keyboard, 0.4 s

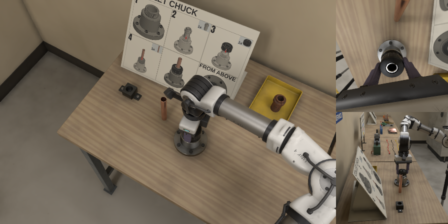R 68 950 433, 0 100 0, 40 0 92, 58. Base. Camera 1040, 0 89 46, 100 1 0

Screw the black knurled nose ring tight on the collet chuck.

> z13
